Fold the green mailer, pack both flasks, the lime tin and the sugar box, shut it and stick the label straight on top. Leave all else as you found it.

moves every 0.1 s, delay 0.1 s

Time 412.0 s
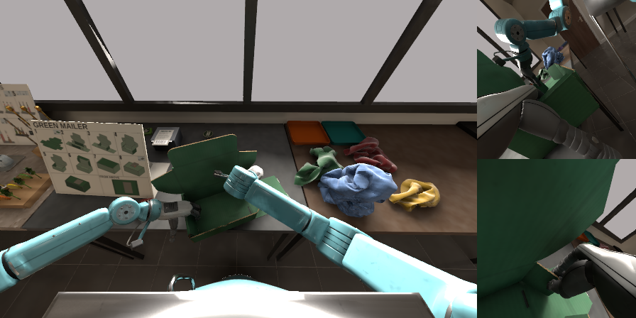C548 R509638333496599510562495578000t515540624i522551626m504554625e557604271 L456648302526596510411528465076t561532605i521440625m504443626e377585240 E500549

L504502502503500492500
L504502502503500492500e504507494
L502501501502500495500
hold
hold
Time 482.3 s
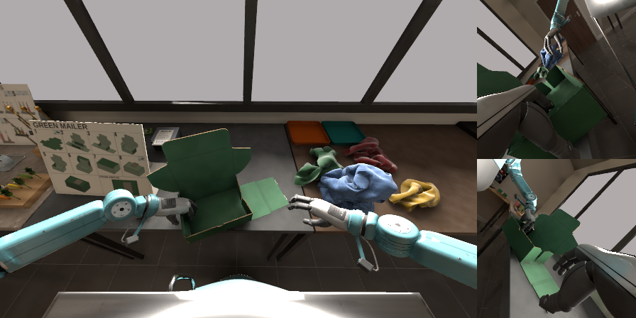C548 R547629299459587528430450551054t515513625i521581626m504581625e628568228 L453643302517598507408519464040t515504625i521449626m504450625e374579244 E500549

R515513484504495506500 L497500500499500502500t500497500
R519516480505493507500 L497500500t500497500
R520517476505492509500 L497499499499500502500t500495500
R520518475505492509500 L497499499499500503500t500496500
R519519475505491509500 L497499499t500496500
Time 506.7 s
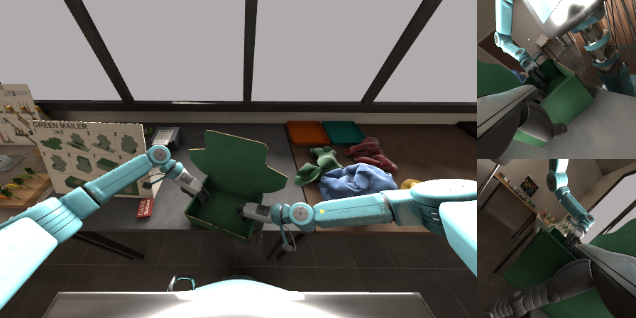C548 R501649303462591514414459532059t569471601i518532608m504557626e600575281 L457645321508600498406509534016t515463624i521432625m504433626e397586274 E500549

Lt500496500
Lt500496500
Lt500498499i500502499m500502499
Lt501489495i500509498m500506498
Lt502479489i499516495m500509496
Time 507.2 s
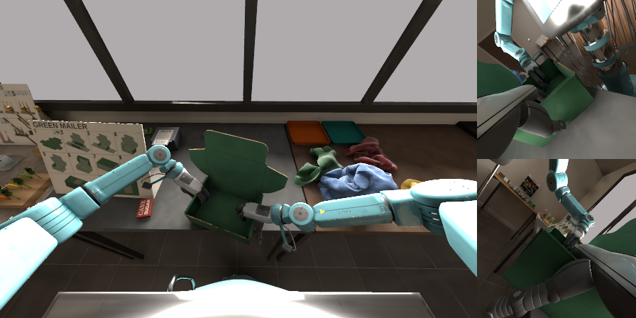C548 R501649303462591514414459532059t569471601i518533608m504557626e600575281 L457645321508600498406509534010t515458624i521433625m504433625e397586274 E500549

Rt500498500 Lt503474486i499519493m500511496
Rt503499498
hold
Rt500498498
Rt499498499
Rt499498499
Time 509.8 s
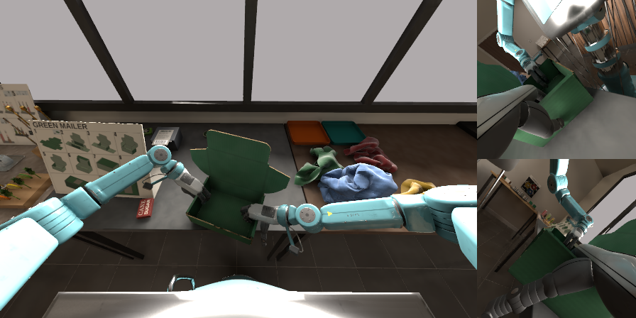C548 R505649302462591515414459531059t570471601i520538612m504553623e604575278 L458645320509600497406509534003t516453622i521435625m504435625e397586274 E500549

Ri500497496m501487490
Rm501490491
Ri500497497m500492492
R501500499i500498497m502490490
Rm502489488
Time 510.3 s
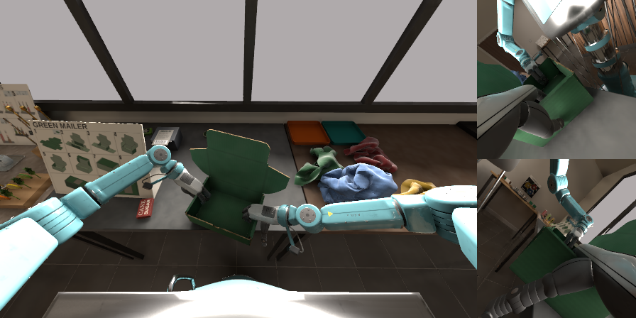C548 R505649302462591514414459531054t570471601i520540611m505539613e604575277 L458645320509600497406509534003t515453622i521435625m504435625e397586274 E500549

hold
Ri500499498m502490489
hold
Ri500500498
hold
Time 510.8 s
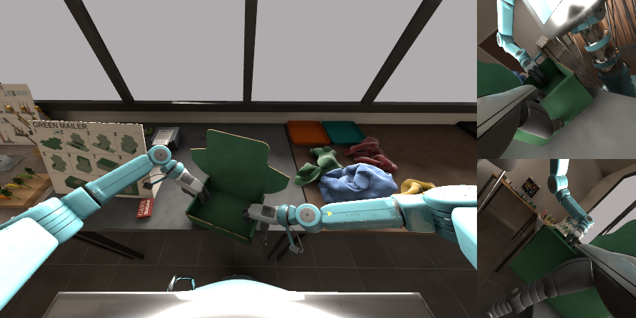C548 R505648302462591514414459531052t570471601i520539608m506536610e604575278 L458645320509600497407509534003t515453622i521435625m504435625e397586274 E500549

Ri501500498
R503502498 Lt503480490
R504503498i500500498
R504503499i500500498
R504503499
R504504499
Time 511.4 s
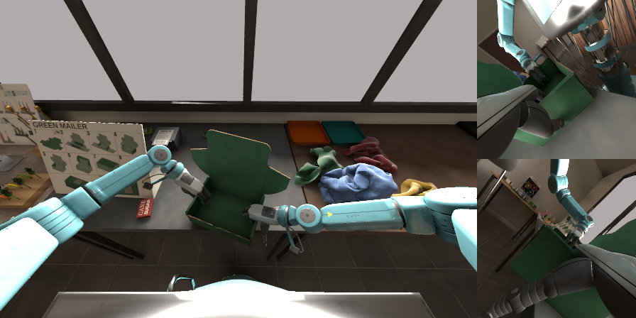C548 R505649302462591514414459531052t570471601i521539606m506536610e604576277 L458645320509600497407509534003t515453622i521435625m504435625e397586274 E500549

R504504499i501500499
R504505498i501500498
R504506498
Ri500500498
Ri500500498
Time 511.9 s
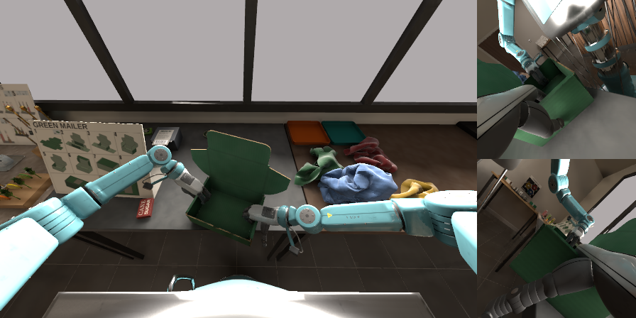C548 R506650302461591515414459530052t570471601i521540604m506536609e604577276 L458645320509600497407509534003t515453622i521435625m504434625e397586274 E500549

hold
Ri500500498 Lt503481490m501512495
hold
R504504498
R504503497i501500498 L496501501
R504502497
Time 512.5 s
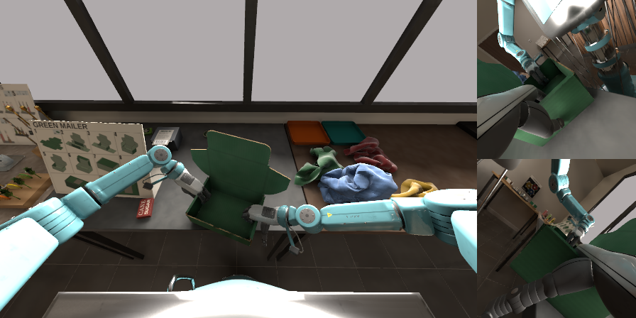C548 R506650302462591514414459530053t570471601i521541601m506536609e604576277 L458645320509600497407509534003t516453622i521435625m504434625e397586274 E500549

R504501498 L495500502
R504501498
R505500498 L494500502
R506500498 L494501502t502482491
R506500498
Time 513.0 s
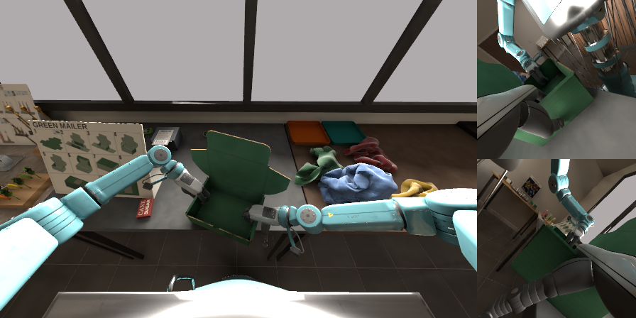C548 R506650301462591514414459531053t570471601i522541600m506536609e604576276 L458645320509600497407509534003t516453622i521435625m504434625e397586274 E500549

R506501497 L495501502
R507501497
R508500497 L494501502
R507500496
Lt502483492i499522492
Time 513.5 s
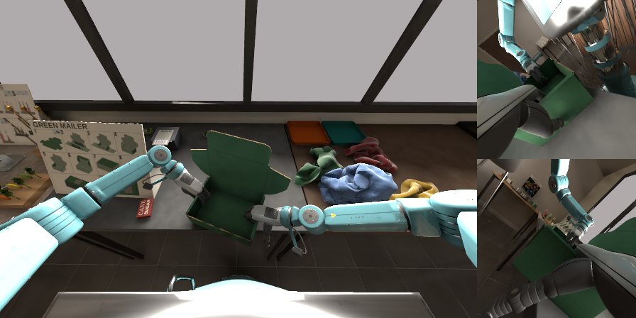C548 R508650301462592514414460531053t570471601i521541601m506536609e606575276 L458645320510600497407510534003t516452622i521434625m504434625e397586274 E500549

R505501497i500499498
Ri500500498
Ri500500497
R504501497
R504502497
R503504497
R503505497
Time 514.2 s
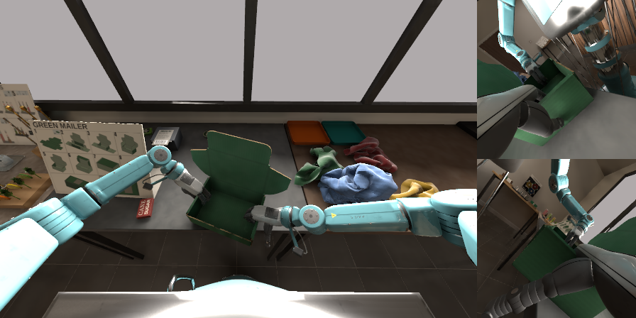C548 R508650301463592514414460531053t570471601i521542599m506536610e606575276 L458645320510599497407510534003t516452622i521434625m504433625e397586274 E500549

R504506496
R504507496
R504509497i501500498 Lt502485492i499523491m500514495
R504510497 Lt503479488i499520493m500512496
R505510497i501500498
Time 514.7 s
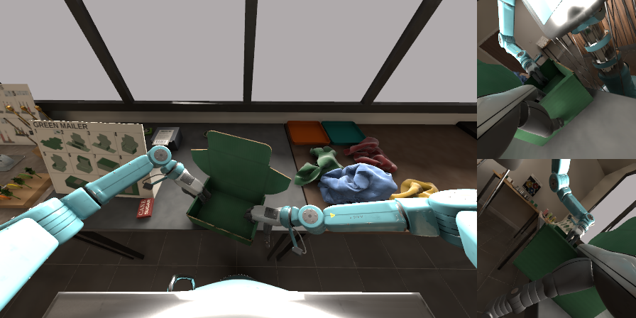C548 R508651301463592514413461531053t570471601i522542597m506536608e605576276 L458645320510599497407510534003t516452622i521434625m504433625e398586274 E500549

R505511496i500500498
R504512496
R504512496
hold
hold
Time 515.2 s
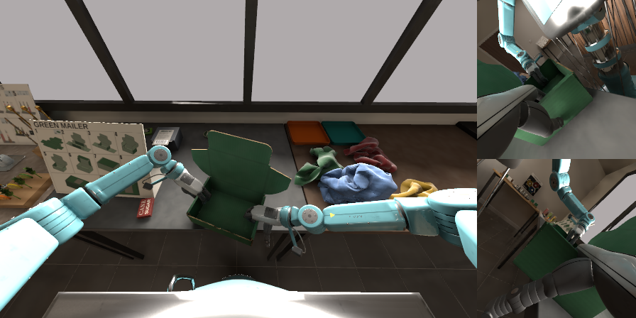C548 R508651302464592515413461531054t570471601i522543596m506536608e605576277 L458645320510599497407510534003t516451621i521433625m504433625e398586274 E500549

hold
Ri499502505m499506507
R504512495i499495501m498511510
Ri499493499m499512510
Ri500493499m499513508
Ri501493499m498511508 Lt503481489
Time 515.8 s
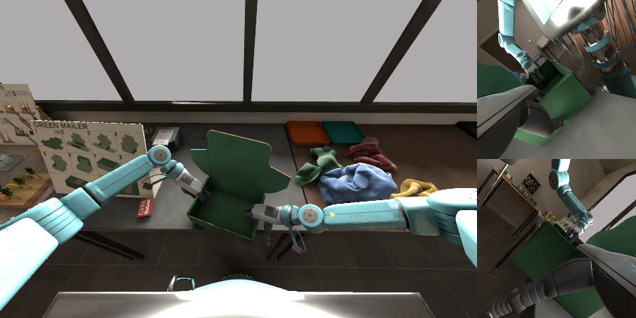C548 R509651304464592517414461532056t570471601i521541599m505543615e605576277 L458645320510599497407510534003t516451621i521433625m504433625e397586274 E500549

Ri501493499m498509507
Ri501493499m498505505
Ri501495500m499501504
Ri501497501m500499502
hold
hold
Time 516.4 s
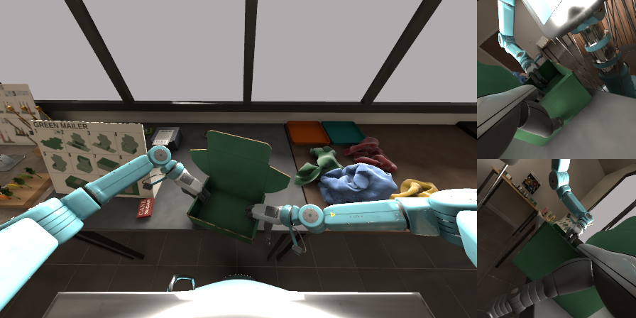C548 R509651303464592517414461531056t570471601i521539604m504545617e606576276 L458645320510599497407510534003t516451621i521433625m504433625e397586274 E500549

R497504493i499508507m501498502 L495501503
R493496495i499511508m501496501 L496501503
R491487496i499512508m501493499e500495504 L497501502
R493478498499499503500i500506505m500494500 L499500501
R497474498499499500500i500496501m500501501 L501500499
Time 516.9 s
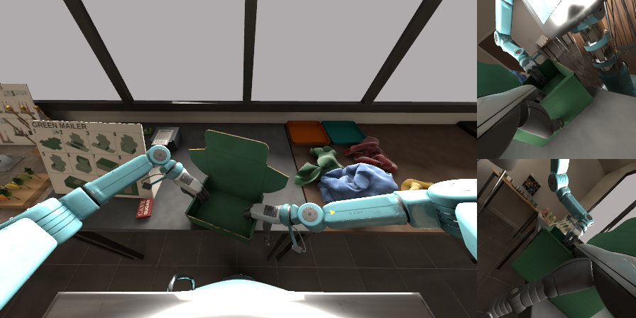C548 R507645302463592514413461531059t570471601i520550614m505540617e605570280 L457645320508600497406509534003t516453622i521435625m504435625e397586273 E500549

R501475499498500497500i500493500m500505501
R502478500498500496500i500493499m500506500
R501479501498500495500i500495500
R501479501498500495500i500497501
R501478501498500495500i500498502
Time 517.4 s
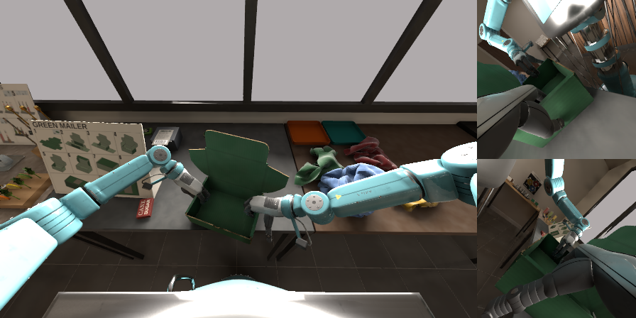C548 R508633302470595511411468532058t570471601i520542614m505546618e602553289 L458645320508600498406509534003t516454622i521436625m504435625e397586273 E500549

R501477500498500495500i500501502
R501476499498500494500i500502503
R500477499498500494500i500503503
R499479499498500494500i500503503e483461508
R500487499
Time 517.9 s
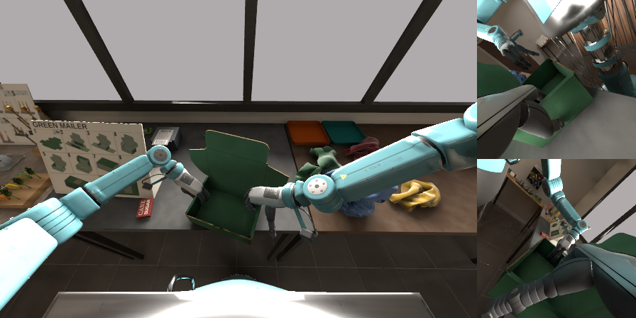C548 R508621301479598508408478533059t570471601i520544619m505546618e596533294 L458645320508600498406509534003t516454622i521436625m504435625e397586273 E500549

R500495500
Lt503477488i499517494
L500500500
hold
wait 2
R500500499
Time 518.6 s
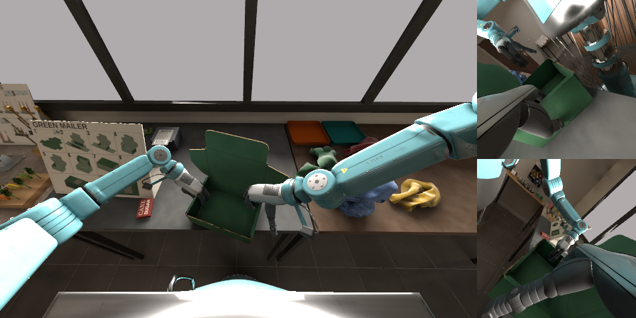C548 R508620301480598508408479533060t570471601i520545619m505546618e595531294 L458645320508600498406509534003t516454622i521436625m504435625e397586273 E500549

hold
R500500500
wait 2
R510498498499505499500t468509518i501510506m499507507 L499500502500498500500
R520497496499510498500t445522523e517498489 L499500503500497500500
R524496496499512498500i501507505m499505506 L498500504500496500500
